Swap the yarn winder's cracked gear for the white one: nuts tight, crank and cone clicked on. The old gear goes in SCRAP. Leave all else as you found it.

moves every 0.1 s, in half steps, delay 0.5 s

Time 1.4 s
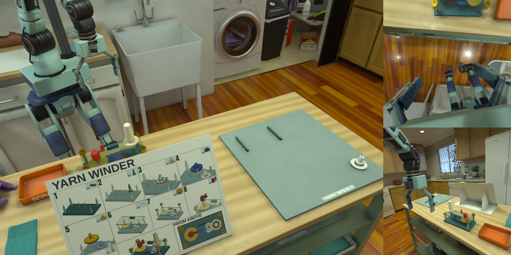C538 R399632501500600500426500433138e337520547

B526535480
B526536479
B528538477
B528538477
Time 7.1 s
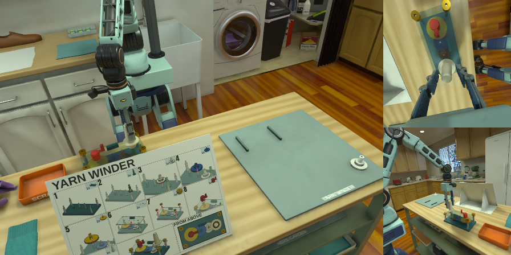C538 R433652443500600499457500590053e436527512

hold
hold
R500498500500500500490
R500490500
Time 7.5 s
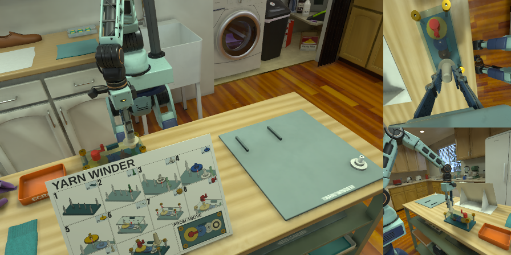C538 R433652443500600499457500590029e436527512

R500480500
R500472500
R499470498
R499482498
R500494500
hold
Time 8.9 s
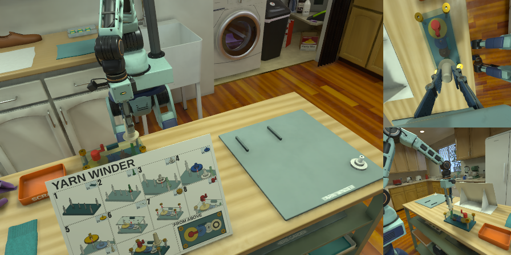C538 R436646444500600499457500590029e435526516

R534574519501500498500
R517574512
R508560502
R502540501
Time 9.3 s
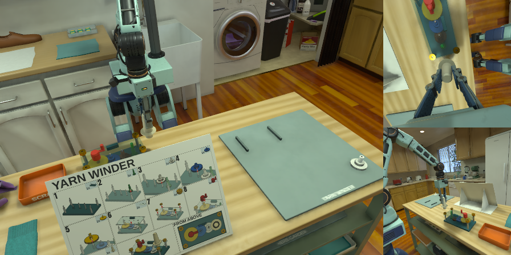C538 R451648451499600499457500590029e439524520

R500524500
R498510501
R498504501
R500500500
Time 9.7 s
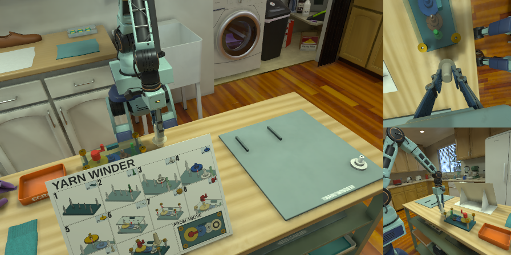C538 R458663454500600500457500590029e445528514

hold
R501500498500500500515
hold
R500500500
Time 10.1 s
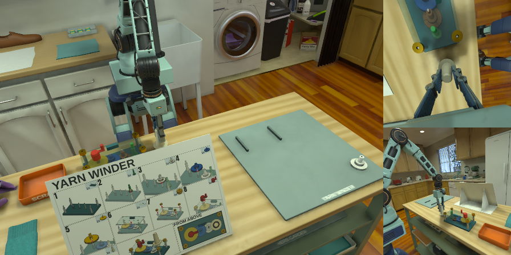C538 R458668455500600500457500590029e446531510

hold
R500496500
R500476500
R500450500
R498420499
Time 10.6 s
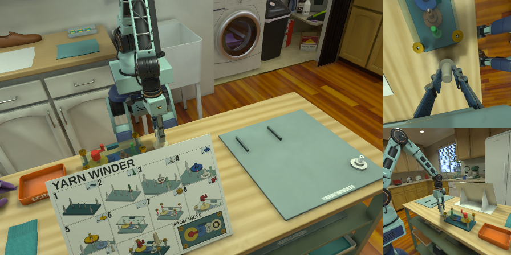C538 R458668454500600500457500590036e447531510

R491406495500500500506
R460418481
R427440465
R408468453
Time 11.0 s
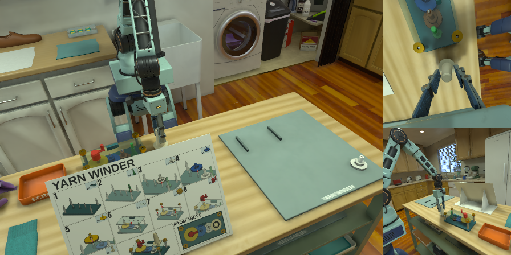C538 R458666454500600500457500590044e446530512

R399482448502500501500
R400494451
R401498453
R401498453
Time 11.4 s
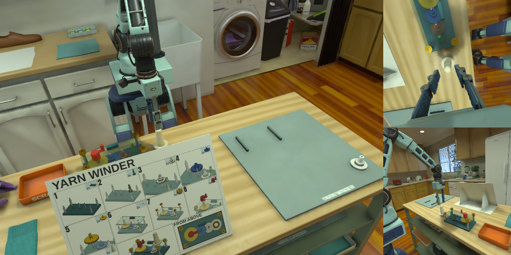C538 R454648453500600499457501590050e439524521

R399498453
R405506454
R413516457
R442526472
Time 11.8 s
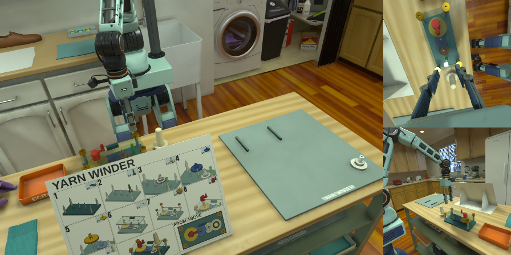C538 R433643442501600500457500590050e434525516

R469530486
R491524495498498501500
R501514498
hold
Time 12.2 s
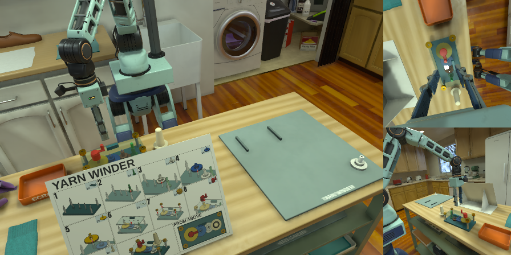C538 R411643432501600500457500590050e429530506

hold
hold
R500520500
R499540498
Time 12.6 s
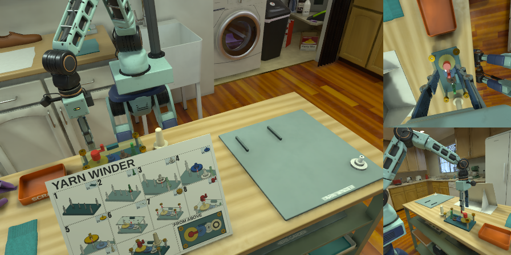C538 R403649428501600500456500590050e426534500

R499554498
R501554498
R502544501
R502528501
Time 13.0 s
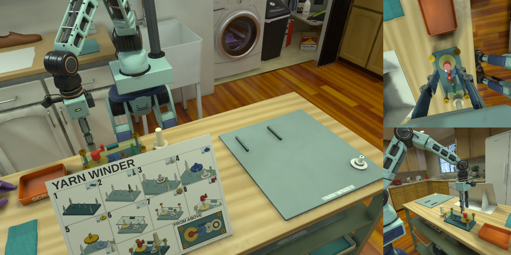C538 R403649428500600499456501590050e427534500

R502512501
R499504502500502500500
R500500500
R500500500500500500472
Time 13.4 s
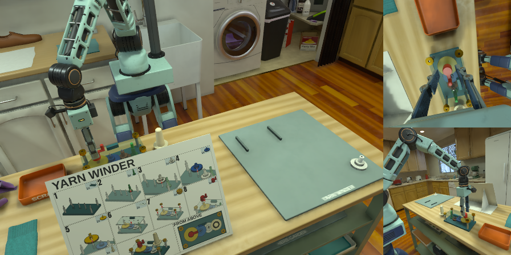C538 R403660428500600500456500590050e426538494

hold
hold
hold
hold
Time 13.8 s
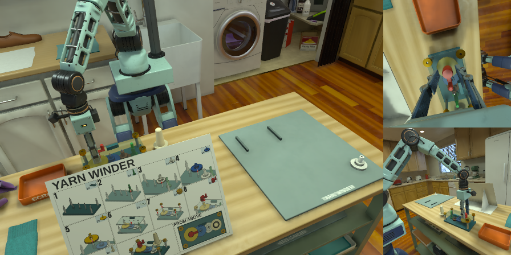C538 R403664428500600500456500590050e426539493

hold
R500498500
R500488500500500500490
R500478500
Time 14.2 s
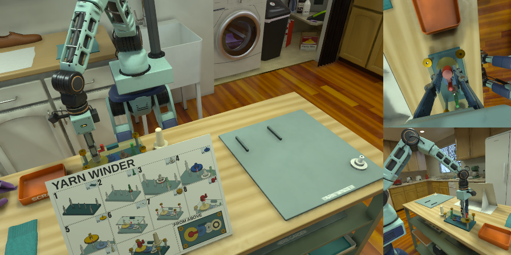C538 R403664428500600500456500590030e426539493

R500468500
R502470501
R500482500
hold
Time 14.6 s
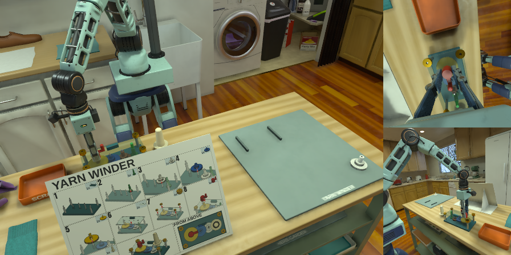C538 R403664428500600500456500590029e426539493

hold
hold
R519502493
R542502486
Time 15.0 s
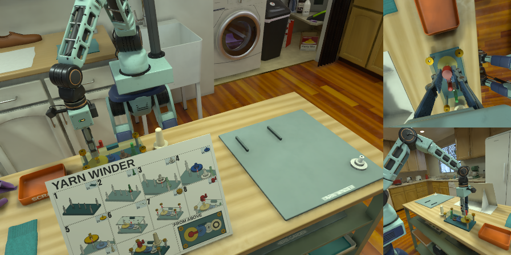C538 R403658428500600499456501590029e427537496

R565506478
R580508470
R590508467
R592508465
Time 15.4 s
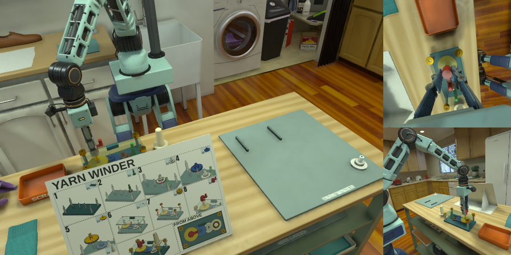C538 R403657428500600500456500590029e427536496

R590516465
R581530466
R569548473
R556562480
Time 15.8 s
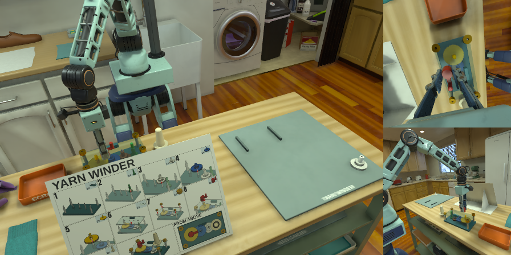C538 R416659423500600500456500590029e432539494

R537568488
R514562494
R502542499
R500522500
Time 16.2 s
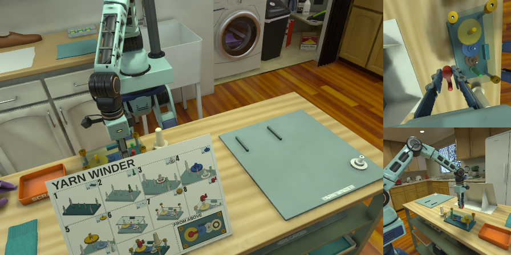C538 R436663416500600500456500590029e441545489

R501510498
hold
hold
hold
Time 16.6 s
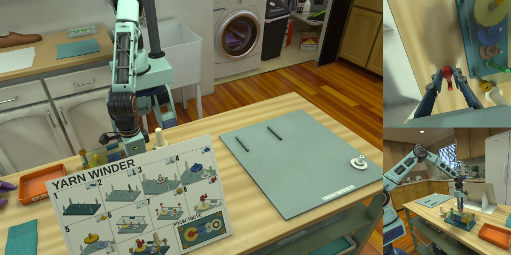C538 R444677412500600500456500590029e446554483

R499500502500500500514
hold
R500500500
hold
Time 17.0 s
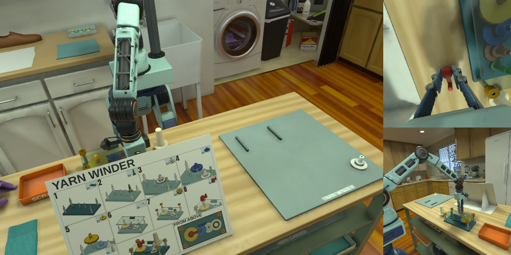C538 R444680412500600500456500590029e446555481

R500488500
R500468500
R500448500
R499436498
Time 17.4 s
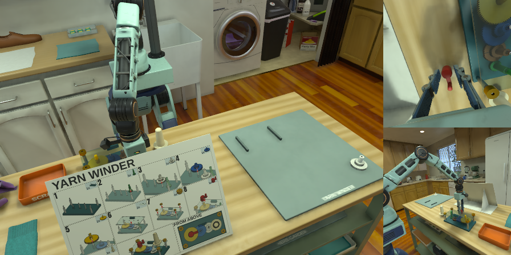C538 R444680412500600500456500590043e446555482

R499438504500520500500
R499452516502558501500
R501466530502586501503
R504474537500596500500
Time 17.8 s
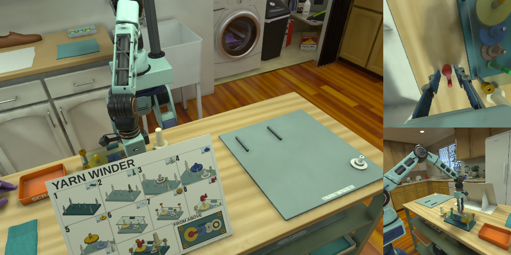C538 R444675412500600499456501590043e446553483

R502480540500598500500
R502484540500598500496
R502486540502600501500
R502486542502600501500
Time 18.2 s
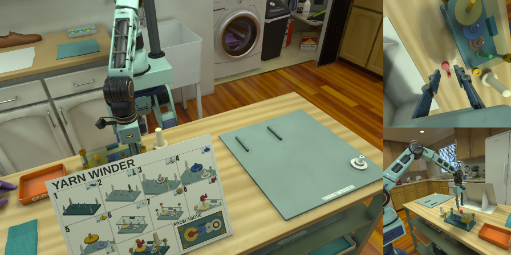C538 R444663415500600500483500599043e446547488

R502488542502600501500
R500490542500596500500
R499500537502586501500
R501512525502566501500
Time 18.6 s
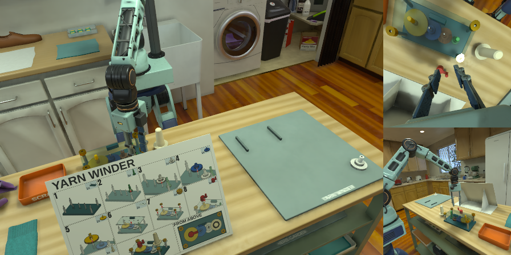C538 R444659423500600499554501584042e452542497

R500516513502542501500
R498512506
R498506501500504500500
hold
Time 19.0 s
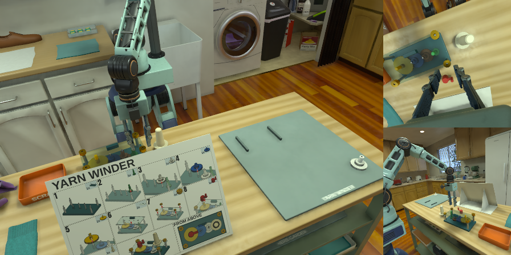C538 R445656433500600499597500525042e458539505

hold
R500512500
R498524499
R498526499
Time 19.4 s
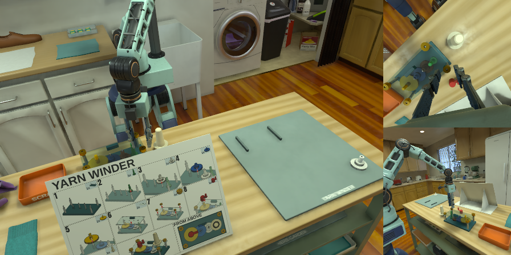C538 R444659435500600500600500499042e462540506

R500520500
R500510500
hold
hold
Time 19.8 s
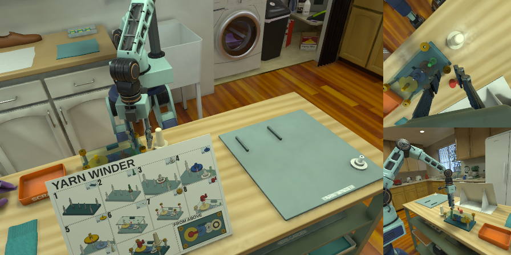C538 R444661435500600500600500499042e462540506

R500500500500500500474
hold
hold
hold
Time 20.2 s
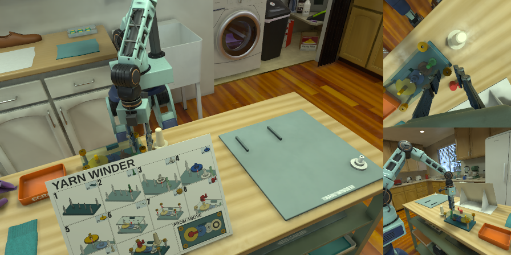C538 R444665435500600500600500499042e463542503

hold
hold
R498500499500492500500
R498500499500454500500
R498498499500412500500
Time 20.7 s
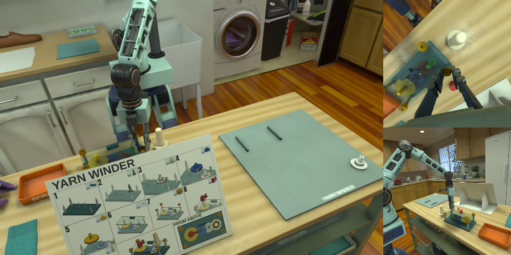C538 R444665435500600500600500499025e463542503

R500500500500394500500
R500500500500390500500
R500500500500390500500
R498500499500388500500
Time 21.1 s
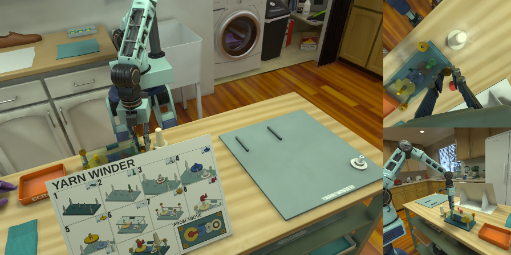C538 R444665435500600500600500501024e462542503

R498500499500390500500
R498500499500390500500
R500500500500390500500
R500502500501392498500
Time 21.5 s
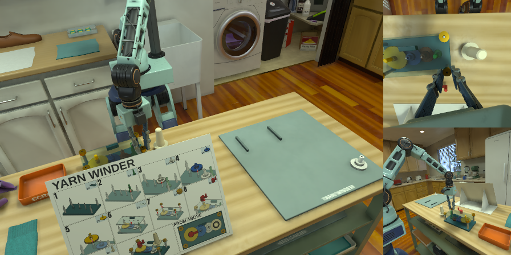C538 R444665435500600500574500568024e455539502

R500502500501392498500
R500502500500388500500
R500502500500388500500
R500502500500392500500
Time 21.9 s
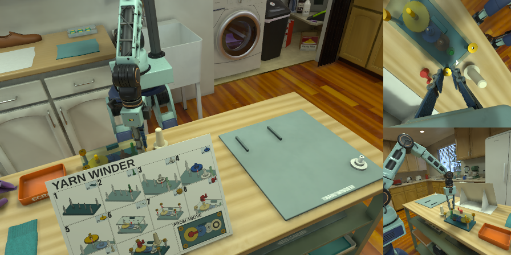C538 R444665435499600500498500600024e448537501

R500502500500392500500
R500502500500390500500
R501502498502388501500
R501502498502390501500
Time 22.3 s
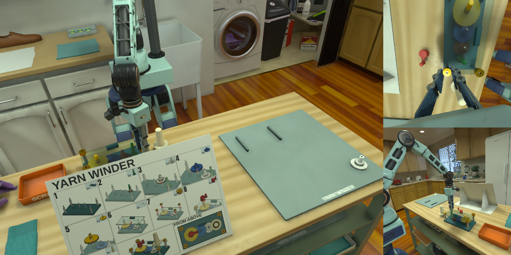C538 R444665435500600500424500565024e441535500

R501502498500390500500
R500502500501390498500
R501502498501390498500
R501500498500392500500
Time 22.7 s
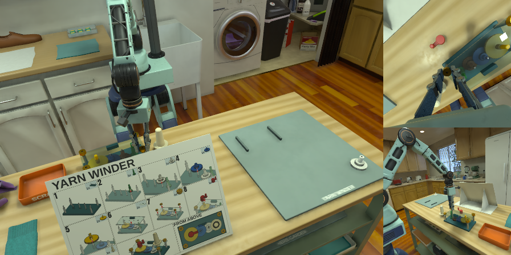C538 R444665435500600499401500488024e434535499

R501500498500390500500
R501500498501390498500
R501500498501388498500
R502500501500390500500
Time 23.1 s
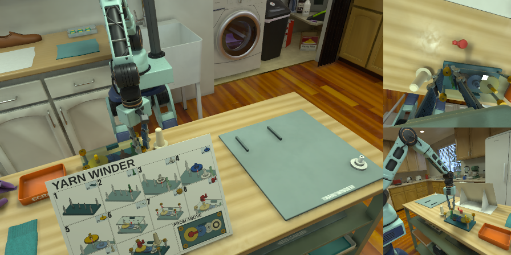C538 R444664435500600500443500418024e427535498

R502502501500390500500
R502502501501390498500
R502502501501392498500
R502502501500392500500
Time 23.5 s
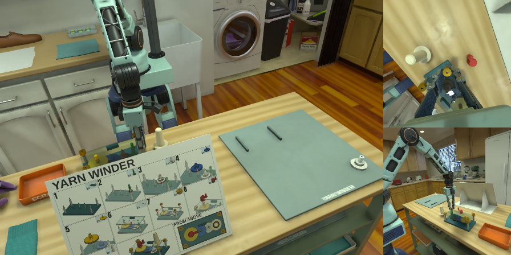C538 R444664435500600500522500403024e420536496

R502502501500392500500
R502502501500396500500
R500502500502436499500
hold
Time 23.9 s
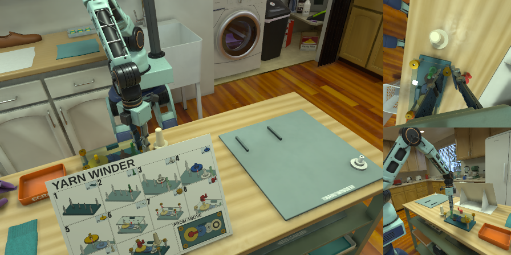C538 R444664435499600500588501452024e413538495

R500502500500496500500
hold
hold
R500502500500502500514
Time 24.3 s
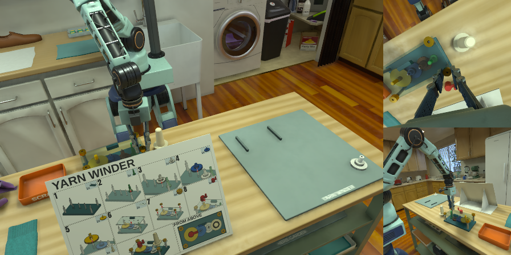C538 R444664435499600499595501530024e405541493

R500502500500502500511
hold
hold
R500500500500508500500
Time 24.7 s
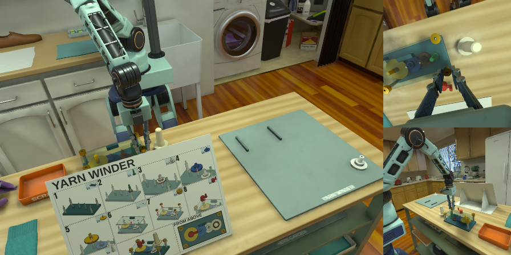C538 R444664435499600500592501540024e404542493

R500500500500546500500
R500500500500588500500
R502500501500608500500
R502500501500610500500
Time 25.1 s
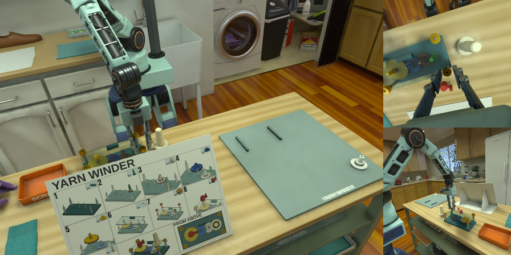C538 R444665435500600500592500539035e404542493

R500500500500612500500
R500500500500610500500
R500500500500610500500
R500498500500610500500
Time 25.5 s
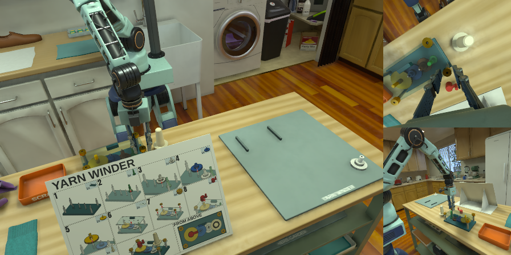C538 R444665435500600500600500506035e407540493

R500498500500610500500
R500500500502608501500
R500500500501610502500
R500500500499612502500
